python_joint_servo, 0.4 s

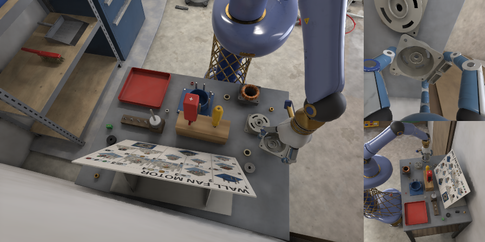R joints -7 53 19 88 -20 41 -39, 560 190 68, 2 5 -100, 29 95 5, 95, tips 0 -68 146, 42 27 147, -42 27 147. Torso joints 594. Base. Camera 823 -60 688, -41 -14 -90, -23 97 -5
arm.servo_j([-0.121, 0.916, 0.332, 1.535, -0.350, 0.709, -0.685])
arm.gripper.move(0.095)
arm.move_thumb(0.000, -0.068, 0.146)
arm.move_index(0.042, 0.027, 0.147)
arm.move_middle(-0.042, 0.027, 0.147)
torso.move(0.594)
base.move(0.000, 0.000, 0.000)

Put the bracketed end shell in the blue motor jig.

arm.servo_j([-0.112, 0.771, 0.268, 1.741, -0.270, 0.634, -0.467])
arm.gripper.move(0.080)
arm.move_thumb(0.000, -0.053, 0.147)
arm.move_index(0.028, 0.016, 0.145)
arm.move_middle(-0.029, 0.016, 0.145)
